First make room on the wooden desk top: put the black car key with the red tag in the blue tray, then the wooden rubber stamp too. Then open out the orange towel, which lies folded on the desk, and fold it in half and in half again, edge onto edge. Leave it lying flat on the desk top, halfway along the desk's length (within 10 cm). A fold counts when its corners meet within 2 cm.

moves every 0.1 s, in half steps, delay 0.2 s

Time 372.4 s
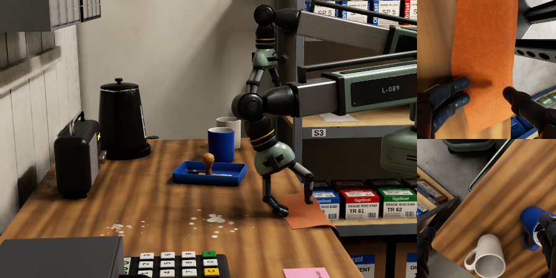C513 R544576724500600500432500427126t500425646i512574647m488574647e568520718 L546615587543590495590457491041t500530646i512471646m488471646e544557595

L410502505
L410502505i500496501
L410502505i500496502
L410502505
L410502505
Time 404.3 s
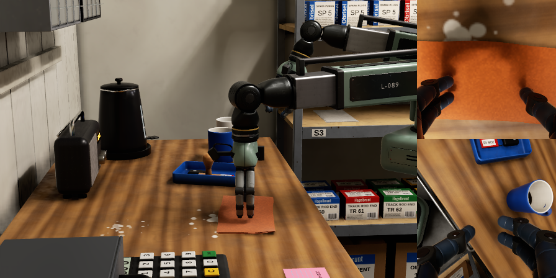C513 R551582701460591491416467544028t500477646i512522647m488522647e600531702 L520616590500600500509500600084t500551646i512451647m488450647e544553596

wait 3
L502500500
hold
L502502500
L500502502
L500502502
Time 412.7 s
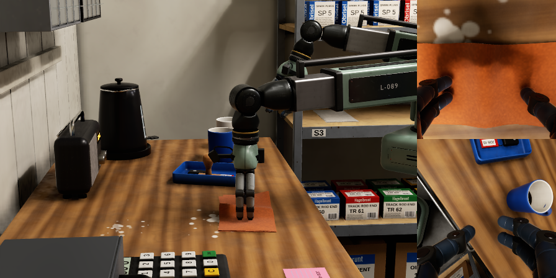C513 R551582701460591491416467544028t500477646i512522647m488522647e600531702 L520617592500600500509500600086t500552646i512449647m488449646e545554598

L500502492
L500500492
L500500492t500499500
L500502492
hold
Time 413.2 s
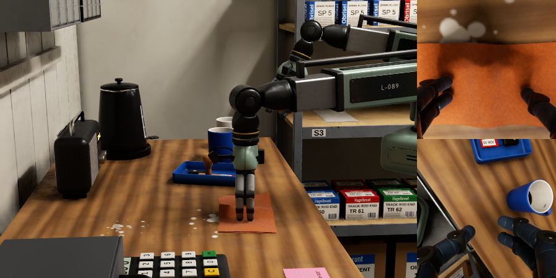C513 R551582701460591491416467544028t500477646i512522647m488522647e600531702 L520617590500600499509501600087t500553646i512449647m488449646e545554597

Li500499500
hold
hold
Li500498500
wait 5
Lt500499499i500498501
hold
hold
hold
Lt500501501i500499500
L500500502t500511501i500488500m500490500
L500500506i500486499
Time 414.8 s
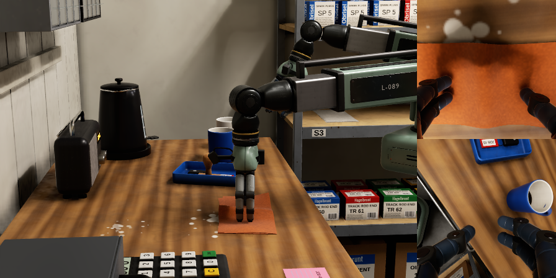C513 R551582701460591491416467544028t500477646i512522647m488522647e600531702 L520617589500600499509501600086t500551645i512448647m488449646e544554596

L502502510t500509500i500486499
L502502512t500505499i500491499
L502500512t500504499
L500500512t500504499
L500500510i500500499
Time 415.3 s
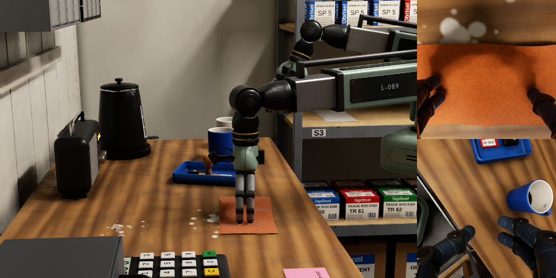C513 R551582701460591491416467544028t500477646i512522647m488522647e600531702 L520617590500600500509500600107t500561646i512434646m488439647e545554596

Li500502500
Lt500497501i500502501m500503501
Lt500492502i500505502m500505501
Lt500489501i500507502m500507501
Lt500490501i500507502m500507501
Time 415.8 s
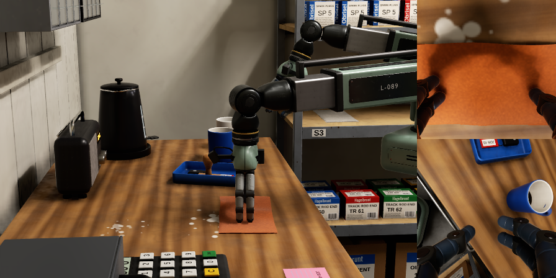C513 R551582701460591491416467544028t500477646i512522647m488522647e600531702 L520617592500600500509500600109t500563645i512434646m488439647e545554598

hold
hold
Lt500499500m500501500
Li500502500
hold
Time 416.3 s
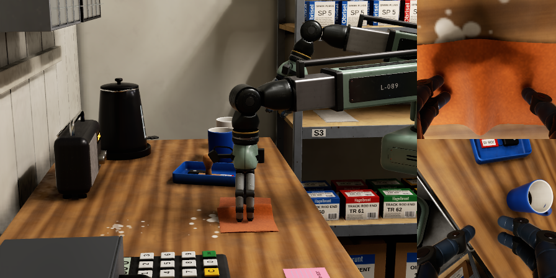C513 R551582701460591491416467544028t500477646i512522647m488522647e600531702 L520617592500600500509500600095t500554646i512438648m488445648e545554598

L500496502t500495500i500506500m500504500
L500490502t500494500i500507500m500505500
L500486500498498500500t500494500m500505500
L500488498498496500500t500495500i500505500m500504500
L500490496498496500500t500495500i500504500m500504500
L500494496498496500500t500503499i500502499m500502499
Lt500495499i500510499m500508499
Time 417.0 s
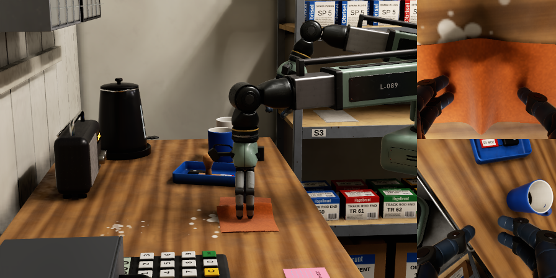C513 R551582701460591491416467544028t500477646i512522647m488522647e600531702 L520616592500600499508501600083t500548646i512445647m488451647e545553598

Li500510499m500503499
Lt500499500i500510500m500505500
Lt500501500i500505500m500503500
Lt500499500i500501500m500502500
Lt500494500i500502500m500503500
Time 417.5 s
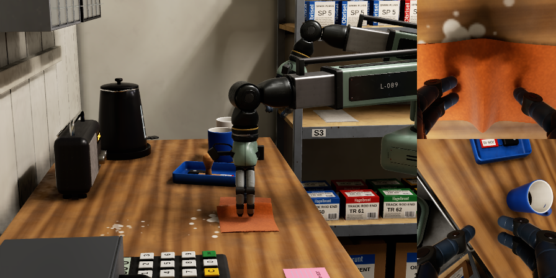C513 R551582701460591491416467544028t500477646i512522647m488522647e600531702 L520615591500600498507502600069t500543645i512457646m488457647e544553598

Lt500499500i500501500m500501500
L500500502t500497500i500504500m500504500
L500504502t500501500i500501500m500501500
L500506502t500499500
L502506500m500499500
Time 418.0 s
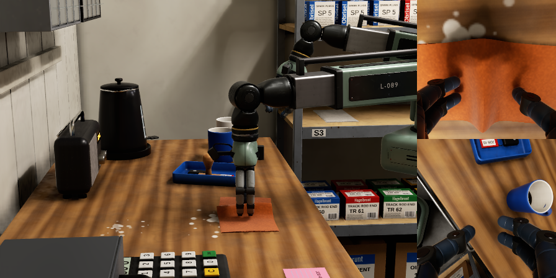C513 R551582701460591491416467544028t500477646i512522647m488522647e600531702 L520615591500600498507502600064t500541645i512460647m488460647e544553598

L502504500
L502504500
hold
hold
hold
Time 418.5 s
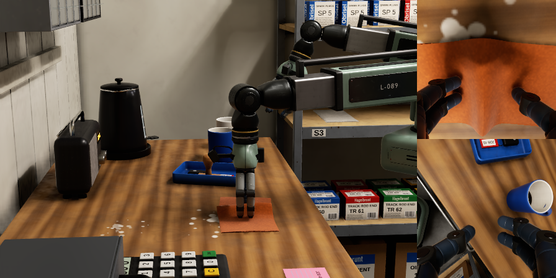C513 R551582701460591491416467544028t500477646i512522647m488522647e600531702 L520617591500600498507502600063t500541645i512460647m488461647e544554598

Lt500501500
L500500502
L500502502
hold
hold
L500502502
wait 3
Lt500492500i500508500m500508500
Lt500488500i500512500m500512500
Lt500488500i500512500
Lt500497500i500502500m500502500
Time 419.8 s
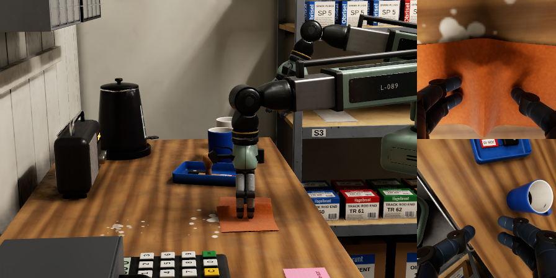C513 R551582701460591491416467544028t500477646i512522647m488522647e600531702 L520617591500600498507502600058t500538645i512463646m488464647e544554598

Lt500494499i500505499m500505499
Lt500491498i500507499m500507499
hold
Lt500493499i500506499m500506499
Li500504500
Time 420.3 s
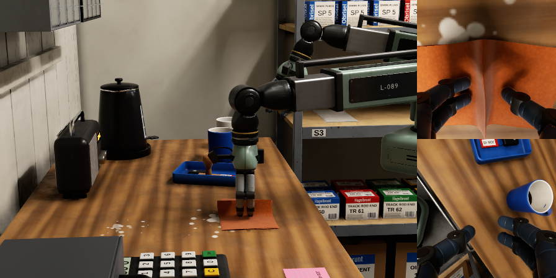C513 R551582701460591491416467544028t500477646i512522647m488522647e600531702 L520617591500600498507502600034t500525644i512474646m488474646e544554598

Lt500499501m500502500
Lt500501501i500501501
Li500500501
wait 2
L500496500i500501500
L502494498t500497500i500503500m500503500
L502494496t500494499i500505499m500505499
L502496496t500493498i500505499m500505499
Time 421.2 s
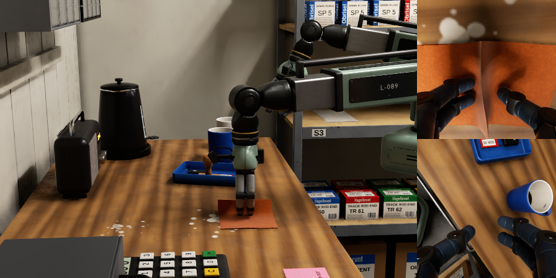C513 R551582701460591491416467544028t500477646i512522647m488522647e600531702 L520617591500600498507502600027t500522644i512478646m488478646e544554598

L500496496t500494498i500505499m500505499
Lt500496499i500504499m500504499
Lt500501503i500501502m500501502
L500498502t500501503i500501502m500501502
Lt500500502i500502501
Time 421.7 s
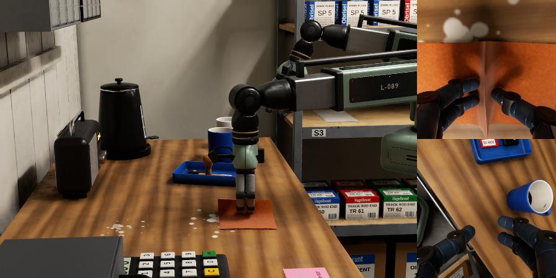C513 R551582701460591491416467544028t500477646i512522647m488522647e600531702 L520617590500600498507502600013t500514643i512484645m488485645e544554597

Lt500496500i500505500m500504500
Lt500495500i500505500m500505500
L502498500i500505500m500505500
Lt500496500i500505500m500505500
Lt500495500i500506500m500506500
